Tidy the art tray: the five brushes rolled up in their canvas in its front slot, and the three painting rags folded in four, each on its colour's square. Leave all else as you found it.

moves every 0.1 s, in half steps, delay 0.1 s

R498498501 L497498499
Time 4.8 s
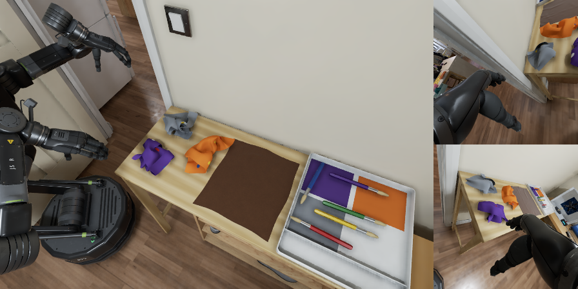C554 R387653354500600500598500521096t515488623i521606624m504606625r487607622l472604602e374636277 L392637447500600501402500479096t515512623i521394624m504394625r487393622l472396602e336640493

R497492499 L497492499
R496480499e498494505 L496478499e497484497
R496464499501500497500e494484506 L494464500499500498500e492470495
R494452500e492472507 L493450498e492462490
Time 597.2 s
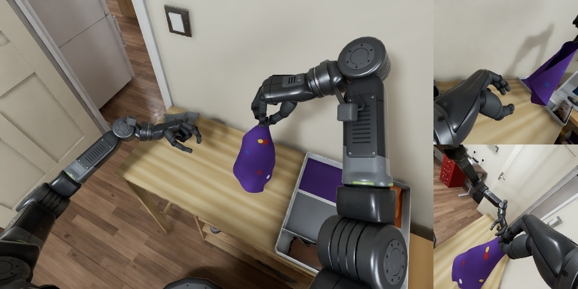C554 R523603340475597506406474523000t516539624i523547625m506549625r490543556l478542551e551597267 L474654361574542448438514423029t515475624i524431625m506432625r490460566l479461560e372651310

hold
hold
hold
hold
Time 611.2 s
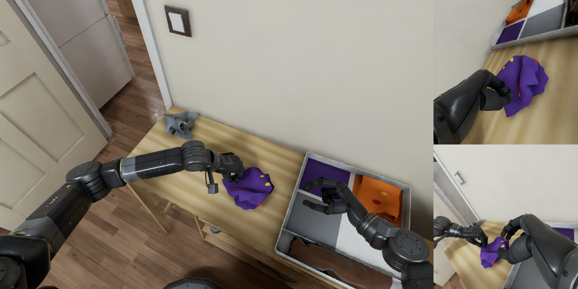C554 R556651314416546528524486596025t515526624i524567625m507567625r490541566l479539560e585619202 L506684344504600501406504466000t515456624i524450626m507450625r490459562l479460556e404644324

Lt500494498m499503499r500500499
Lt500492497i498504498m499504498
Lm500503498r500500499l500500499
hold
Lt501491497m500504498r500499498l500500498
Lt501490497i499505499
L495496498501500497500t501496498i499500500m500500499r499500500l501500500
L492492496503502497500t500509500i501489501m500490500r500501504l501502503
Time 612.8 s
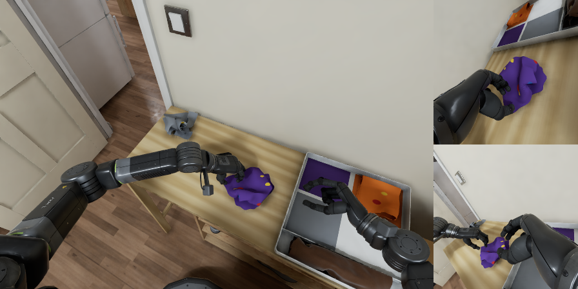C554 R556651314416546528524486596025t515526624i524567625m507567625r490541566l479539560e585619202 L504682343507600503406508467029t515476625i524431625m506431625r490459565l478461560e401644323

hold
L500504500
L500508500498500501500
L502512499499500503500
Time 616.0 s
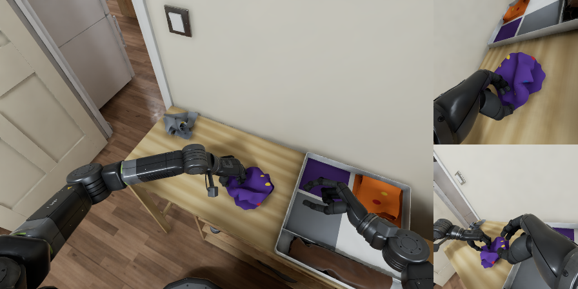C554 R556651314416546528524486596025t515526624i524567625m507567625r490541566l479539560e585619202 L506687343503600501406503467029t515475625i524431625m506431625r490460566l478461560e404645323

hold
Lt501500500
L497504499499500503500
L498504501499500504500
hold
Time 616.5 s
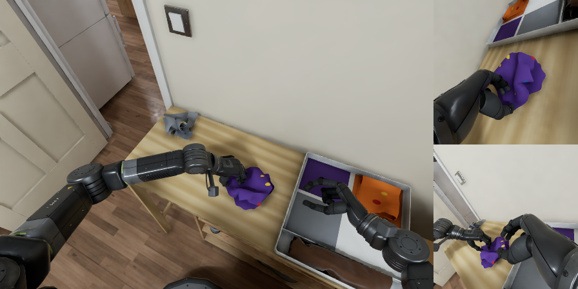C554 R556651314416546528524486596025t515526624i524567625m507567625r490541566l479539560e585619202 L506687343502600501406502467028t515475625i524431625m506431625r490460566l478461560e404645323

hold
Lt501500499
hold
Lm500499501
hold
Lt499500500i499499500
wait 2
L495504498499500498500
hold
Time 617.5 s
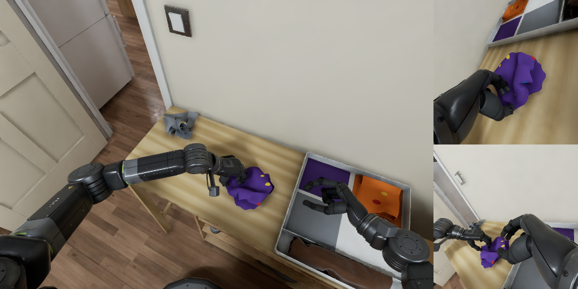C554 R556651314416546528524486596025t515526624i524567625m506567625r490541566l479539560e585619202 L506687343501600501406502467028t515475624i523431625m506432625r490460566l478461560e405645323

L496504499499500498500m500498501
L496504499t500500501i501500501
hold
hold
Lt500501500
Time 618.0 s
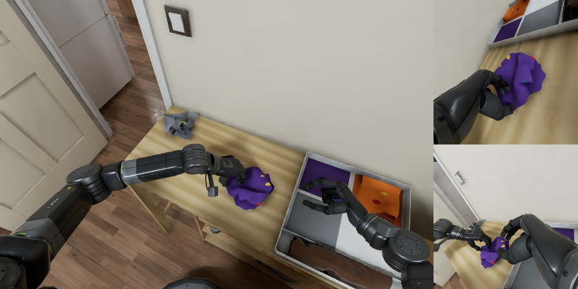C554 R556651314416546528524485596025t515526624i524567625m507567625r490541566l479539560e585619202 L506687343503600501406503467028t515475625i524431626m506431626r490460566l478461560e404645323

hold
Lt500494500i500507500m500505500
L496504499t500495500
Lt500495500i500508499m500506500
Lt500495500i500508499m500506500
Lt500494500i500508500m500506500
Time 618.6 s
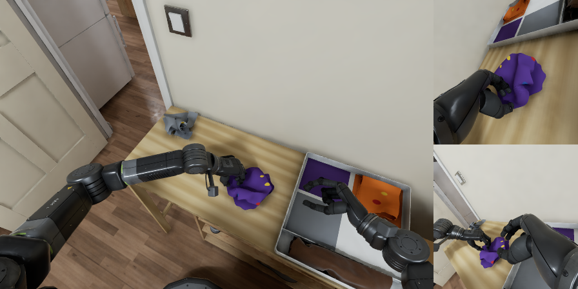C554 R556651314416546528524486596025t515526624i524567625m506567625r490541566l479539560e585619202 L506687343503600501406503467020t515472625i524437626m506436626r490460566l478461560e404645323

Li500506500m500506500
Lt500493499i499507499m500506499
Lt500492499i499508499m500506499
Lm500506499
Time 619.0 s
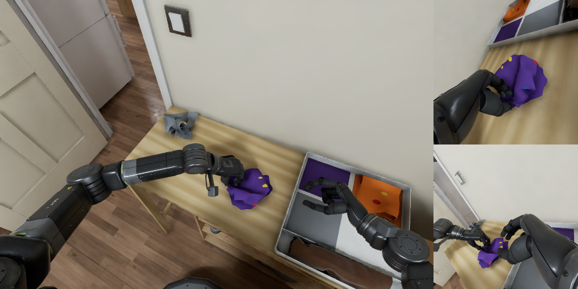C554 R556651314416546528524486596025t515526624i524567625m507567625r490541566l479539560e585619202 L506687343503600501406503467009t515467625i524445626m506441626r490460566l478461560e404645323

Lt500493500i500507499m500505500
L493504498t500498499m500506500
Lm500506500
Lm500507499
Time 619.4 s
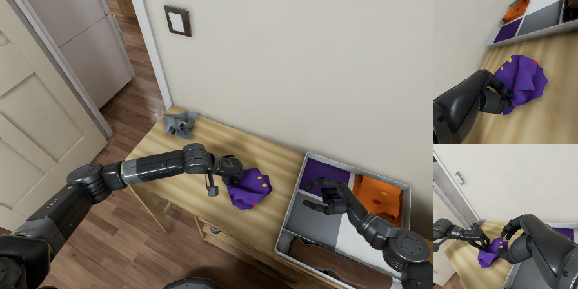C554 R556651314416546528524486596025t515526624i524567625m507567625r490541566l479539560e585619202 L506687343503600501406503467000t515464625i524451625m506446626r490460566l478461560e404645323

Lt501494499i499502500m500502499
Lt501489498i499503499m499502498r500500499l501500499
Lt501485496i498505498m499503497r500500497l501500497
Lt502485495i498507497m499505497
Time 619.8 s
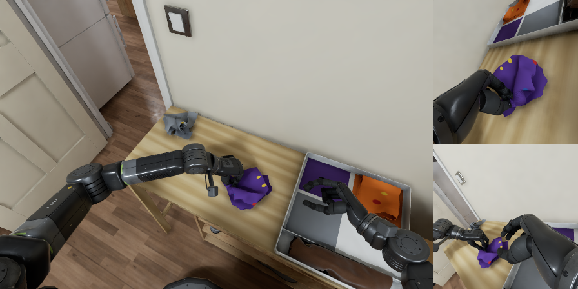C554 R556651314416546528524486596025t515526624i524567625m507567625r490541566l479539560e585619202 L506687343503600501406503467000t515464625i524452625m506450625r490460566l479461560e404645323

Lr500500497l501500497
Lr500500497l501500497
hold
Lr500500497l500500498
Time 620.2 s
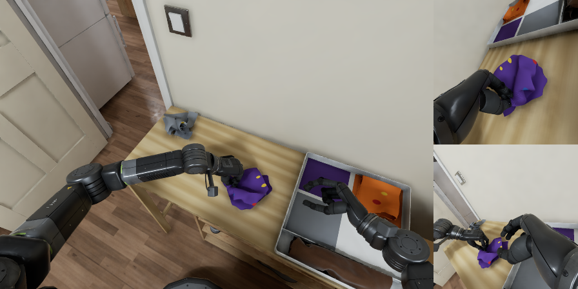C554 R556651314416546528524486596025t515526624i524567625m506567625r490541566l479539560e585619202 L506687343503600501406503467000t515463625i525452625m506450625r490460562l479461556e404645323

L496496499500498500500t502483494i496508497m500506497r500500497l500500498
L496482499
L493462498502498499500r500499498l500499498
L493442498502498495500
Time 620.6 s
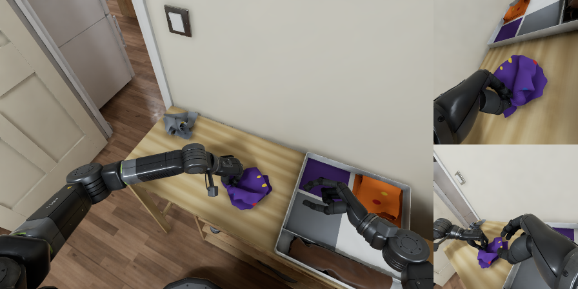C554 R556651314416546528524486596025t515526624i524567625m507567625r490541566l479539560e585619202 L505686343503600501406503467000t515463625i524452625m506450625r491460558l479461553e404645323

L492432501504498492500
L492430503505498490500r499499499l500499499
L491432503505498490500
L490434502503498490500r499499499l500499499
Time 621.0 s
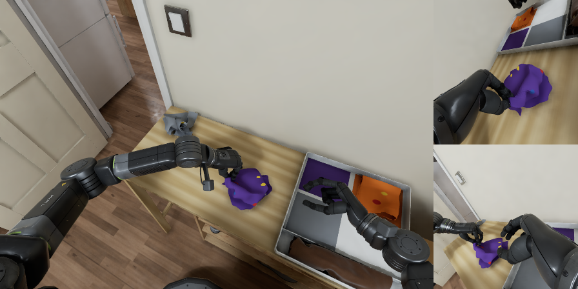C554 R556651314416546528524485596025t515526624i524567625m506567625r490541566l479539560e585619202 L505672343508600504407509465000t515463625i524452625m507450625r490459557l479460552e401641325

L488430502503498490500r500498499l500499499
L488432502503498490500
L488432502502498489500
L488432502503498490500
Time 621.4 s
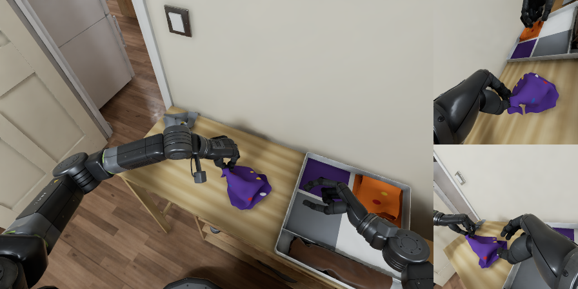C554 R556651314416546528524486596025t515526624i524567625m507567625r490541566l479539560e585619202 L503658344515599507408516464000t515463625i524452625m507450625r490457556l478458551e398637327

L488432502503500490500
L491432503504500492500e491472510
L491432503504500492500e493468511
L490434502504500492500
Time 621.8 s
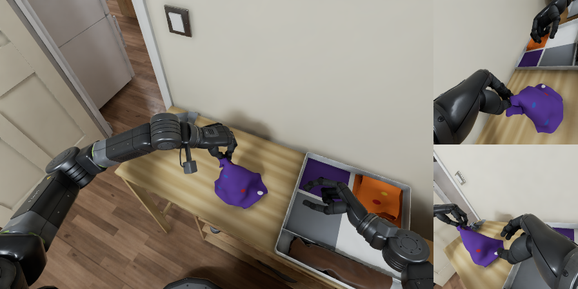C554 R556651314416546528524486596025t515526624i524567625m507567625r490541566l479539560e585619202 L501644345522597510410524464000t515463625i524452625m507450625r490457556l478458551e396632328

L489434500502500493500
L489432498502500493500
L487434500503500490500
L485434501503500490500
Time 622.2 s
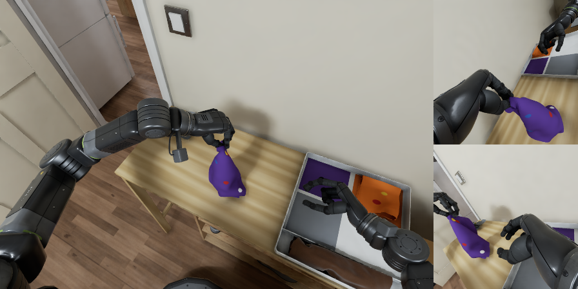C554 R556651314416546528524486596025t515526624i524567625m507567625r490541566l479539560e585619202 L500629345527596512411529464000t515463625i524452625m507450625r490457556l478458551e395626330

L486434503502500493500
L490438502502500495500t502483494
L494448500502500495500
L493462498502500495500
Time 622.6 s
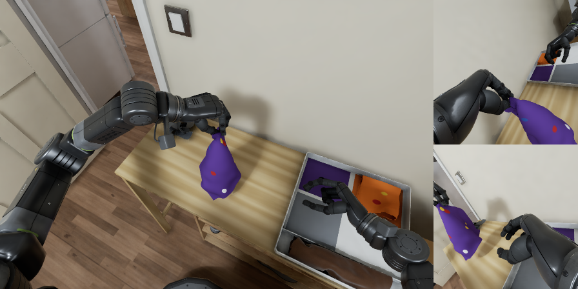C554 R556651314416546528524486596025t515526624i524567625m507567625r490541566l479539560e585619202 L498616346532594514413535465000t515463625i524452625m507450625r490457556l478458551e395621332

L493476498
L496488499
hold
hold
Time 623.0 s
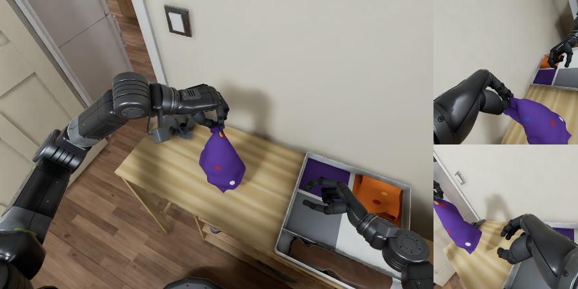C554 R556651314416546528524486596025t515526624i524567625m507567625r490541566l479539560e585619202 L497610346534593515414537465000t515463625i524452625m507450625r490457556l478458551e395619332

hold
hold
hold
hold
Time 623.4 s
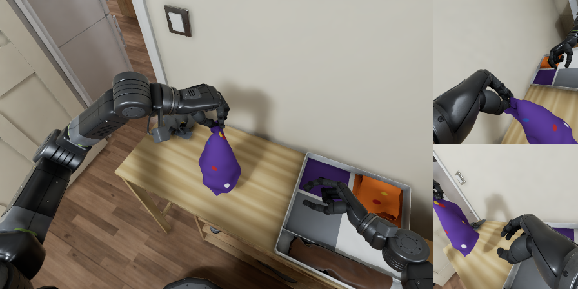C554 R556651314416546528524486596025t515526624i524567625m507567625r490541566l479539560e585619202 L497610346534593515414537465000t515463625i524452625m507450625r490457556l478458551e395619332

hold
hold
hold
hold
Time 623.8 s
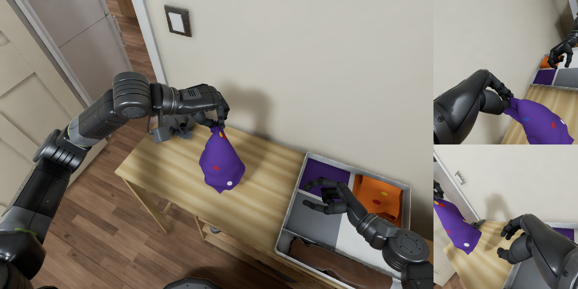C554 R556651314416546528524486596025t515526624i524567625m506567625r490541566l479539560e585619202 L497610346534593515414537465000t515463625i524452625m507450625r490457556l478458551e395619332

hold
hold
hold
hold
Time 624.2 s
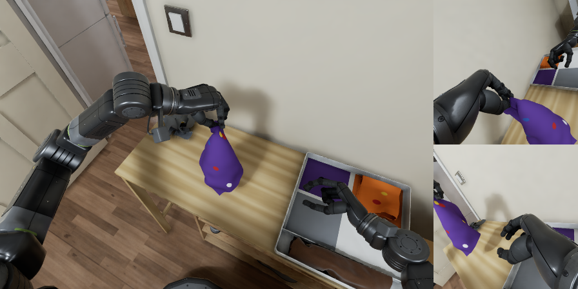C554 R556651314416546528524486596025t515526624i524567625m506567625r490541566l479539560e585619202 L497610346534593515414537465000t515463625i524452625m507450625r490457556l478458551e395619332

hold
hold
hold
hold
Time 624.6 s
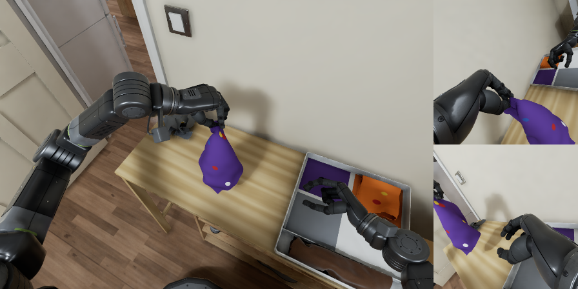C554 R556651314416546528524486596025t515526624i524567625m506567625r490541566l479539560e585619202 L497610346534593515414537465000t515463625i524452625m507450625r490457556l478458551e395619332

hold
hold
hold
hold
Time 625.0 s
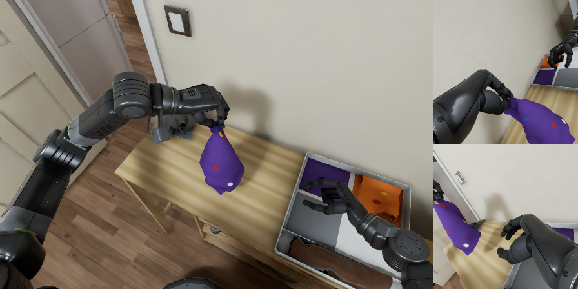C554 R556651314416546528524486596025t515526624i524567625m506567625r490541566l479539560e585619202 L497610346534593515414537465000t515463625i524452625m507450625r490457556l478458551e395619332

hold
hold
hold
hold
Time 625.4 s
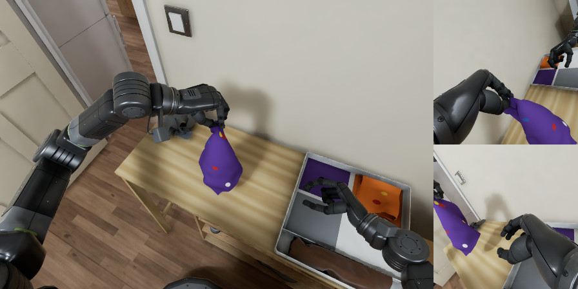C554 R556651314416546528524486596025t515526624i524567625m507567625r490541566l479539560e585619202 L497610346534593515414537465000t515463625i524452625m507450625r490457556l478458551e395619332

hold
hold
hold
hold
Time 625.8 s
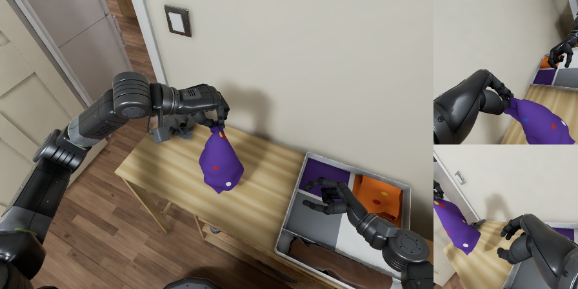C554 R556651314416546528524486596025t515526624i524567625m507567625r490541566l479539560e585619202 L497610346534593515414537465000t515463625i524452625m507450625r490457556l478458551e395619332

hold
hold
hold
hold
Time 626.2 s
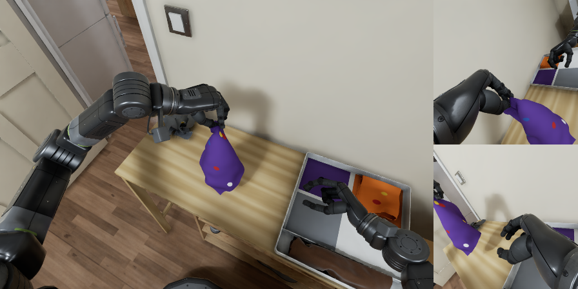C554 R556651314416546528524486596025t515526624i524567625m507567625r490541566l479539560e585619202 L497610346534593515414537465000t515463625i524452625m507450625r490457556l478458551e395619332

hold
hold
hold
hold
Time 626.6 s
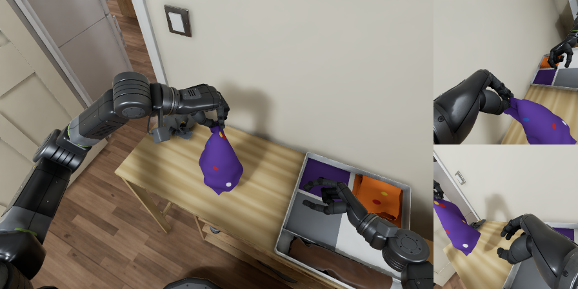C554 R556651314416546528524486596025t515526624i524567625m507567625r490541566l479539560e585619202 L497610346534593515414537465000t515463625i524452625m507450625r490457556l478458551e395619332

hold
hold
hold
hold
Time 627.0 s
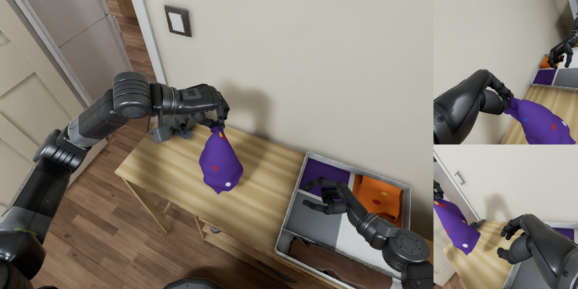C554 R556651314416546528524486596025t515526624i524567625m507567625r490541566l479539560e585619202 L497610346534593515414537465000t515463625i524452625m507450625r490457556l478458551e395619332

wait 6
R488502507496498506500t500498500i500502500m500502500 L497494499
R478506514492494513500e494522524 L497490499
R467510520488490519500e489534536 L497486499
R458516524485490524500e488536545 L497482499
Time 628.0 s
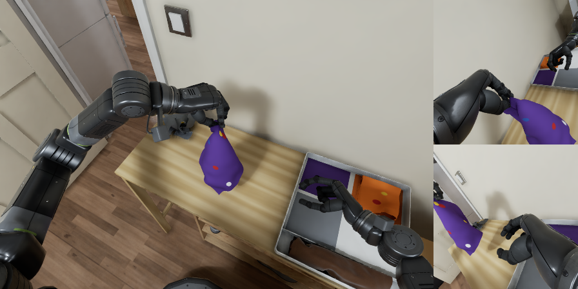C554 R553652316412541524522491597028t515525624i524568625m507569625r490541566l479539560e584621204 L497609346534593515414537465000t515463625i524452625m507450625r490457556l478458551e395618332

R453518528484490525500e486536550 L497482499
R455518529482488526500e480538552 L497482499
R457518528482488528500e477540553 L497482499
R459518528484488527500e472540553 L497482499
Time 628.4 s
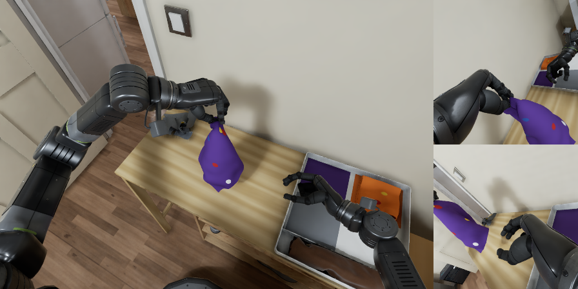C554 R543655322404525511513507599029t515525624i524569625m507569625r490541566l479539560e581629214 L497606346534593515414537465000t515463625i524452625m507450625r490457556l478458551e396617333

R456518526484488525500e470540551 L497482497
R456518526484490525500e465540551 L497482497
R456520526484490525500e461540552 L499484498
R456518524484488525500e457538552 L499482498
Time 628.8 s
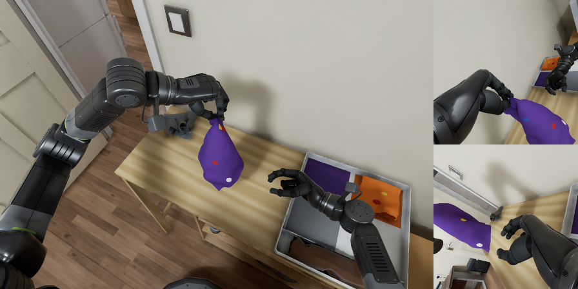C554 R534659327400506501502521598029t515525624i524569625m507569625r490541566l479539560e574638225 L497602346534593515414537465000t515463625i524452625m507450625r490457556l478458551e397615333

R452514520487490522500e461536540 L499484498
R448512515490494514500e466532525 L497484499
R447508506495498508500e474530510 L497482497
R445504501e478528499 L499480496
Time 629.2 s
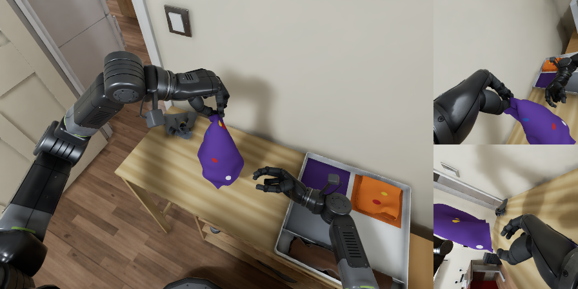C554 R524662331400492494492530595029t515525624i524569625m507569625r490541566l479539560e566646234 L497599346534593515414537465000t515463625i524452625m507450625r490457556l478458551e398613334

R450504497500500500500e488522496 L499482498
R456502495 L499486498
R466502495 L497490499
R475500496 L497490499
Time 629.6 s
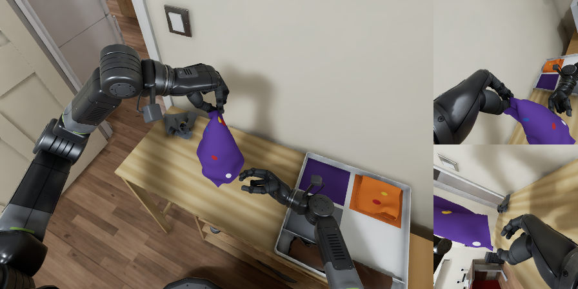C554 R513663331401491494492530595029t515525624i524569625m507569625r490541566l479539560e563651233 L497596346534593515414537465000t515463625i524452625m507450625r490457556l478458551e399611334

hold
hold
R499498498
hold
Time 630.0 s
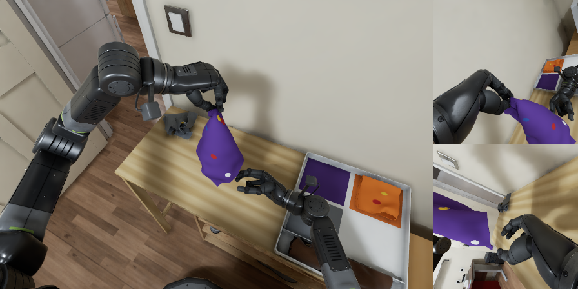C554 R511664331401492494492530595029t515525624i524569625m507569625r490541566l479539560e563651232 L497596346534593515414537465000t515463625i524452625m507450625r490457556l478458551e400610334

hold
hold
L501498496
hold
hold
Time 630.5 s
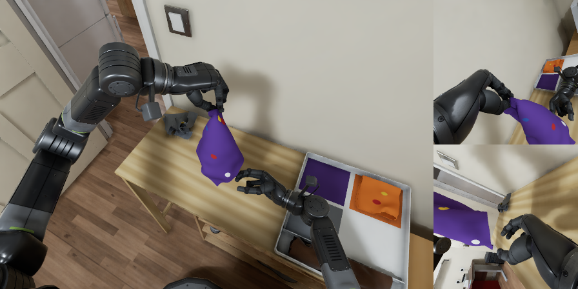C554 R511664331401492494492530595029t515525624i524569625m507569625r490541566l479539560e563651232 L497596346534593515414537465000t515463625i524452625m507450625r490457556l478458551e400610334

hold
hold
hold
hold
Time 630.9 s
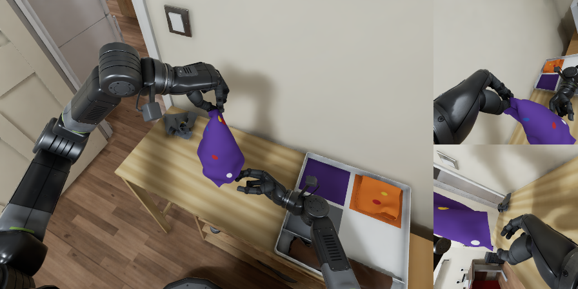C554 R511664331401492494492530595029t515525624i524569625m507569625r490541566l479539560e563651232 L497596346534593515414537465000t515463625i524452625m507450625r490457556l478458551e400610334

hold
hold
hold
hold
hold
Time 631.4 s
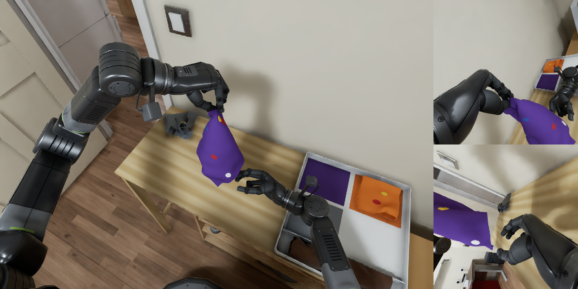C554 R511664331401492494492530595029t515525624i524569625m507569625r490541566l479539560e563651232 L497596346534593515414537465000t515463625i524452625m507450625r490457556l478458551e400610334

hold
R493496498
R485496499
R478494499
